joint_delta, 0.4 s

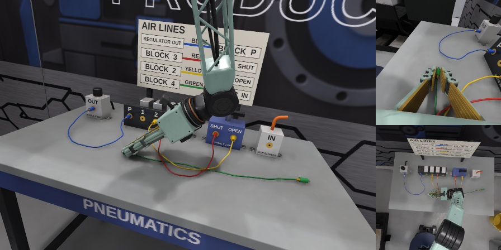R joints 23 64 88 -131 -65 28, 815 -86 889, -2 76 -66, 100 3 0, 14. Torso joints 228. Camera 271 -383 1241, 90 20 -38, 26 -96 11

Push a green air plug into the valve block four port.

R501486508501498506486
